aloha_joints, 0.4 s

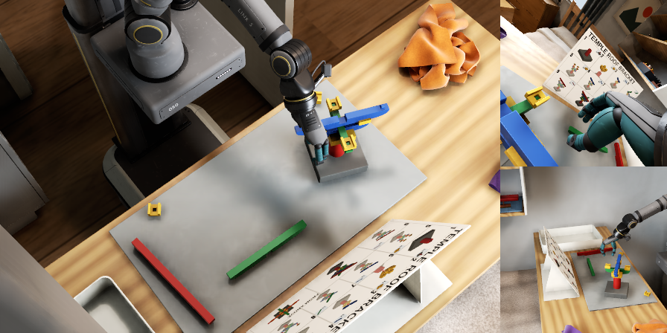R joints -57 19 -48 101 -8 33 36, 542 86 1033, 0 -1 -100, 96 -28 1, 33, tips 13 17 105, 17 62 106, 4 62 106. Torso joints 552. Camera 1000 -398 2268, -37 26 -89, 62 78 -3
[-0.988, 0.332, -0.839, 1.765, -0.138, 0.582, 0.625, 0.40, 0.013, 0.017, 0.105, 0.017, 0.062, 0.106, 0.004, 0.062, 0.106, 0.552]

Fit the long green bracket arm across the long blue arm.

[-0.248, 0.433, -0.359, 1.777, 0.306, 0.317, -0.174, 0.40, 0.013, 0.017, 0.104, 0.017, 0.062, 0.105, 0.004, 0.061, 0.106, 0.552]
